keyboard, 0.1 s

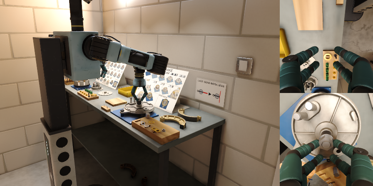R -2 419 1273, 0 100 -9, 100 0 7, 24, tips 18 -20 132, 19 20 131, -19 15 130, -19 -15 130. L -300 327 1525, -1 100 0, -81 0 -59, 32, tips 19 24 131, 19 -24 131, -19 -24 131, -19 23 131. Base. Camera 527, 0 29 96, 100 0 0

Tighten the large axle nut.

R> a4 w2 e12 x15 ring 0 -1 0
